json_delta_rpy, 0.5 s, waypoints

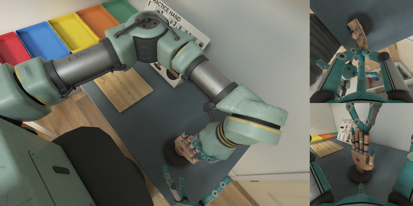R 357 -147 164, 76 64 0, 56 -66 -50, 142, tips 0 -109 127, 96 55 129, -96 55 129. L 412 -117 231, 0 -1 -100, 100 -1 0, 0, tips 0 9 146, 7 -3 146, -6 -3 146. Base. Camera 199 -54 690, 38 29 -88, 75 -65 11

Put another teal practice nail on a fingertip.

{"right": {"position": {"x": 0.0, "y": -0.2, "z": -0.1}, "rotation": {"roll": -0.1, "pitch": 0.0, "yaw": 0.0}, "thumb": {"thumb_x": 0.0, "thumb_y": -0.1, "thumb_z": -0.1}, "index": {"index_x": -0.3, "index_y": -0.2, "index_z": 0.3}, "middle": {"middle_x": 0.3, "middle_y": -0.2, "middle_z": 0.3}}, "left": {"position": {"x": 0.3, "y": -0.2, "z": -0.4}, "grip": 0.08, "thumb": {"thumb_x": 0.0, "thumb_y": 6.8, "thumb_z": 0.5}, "index": {"index_x": 6.6, "index_y": -3.9, "index_z": 0.2}, "middle": {"middle_x": -6.1, "middle_y": -4.0, "middle_z": 0.2}}, "base": {"forward": -0.1, "left": 0.1, "turn_left": 0.0}}
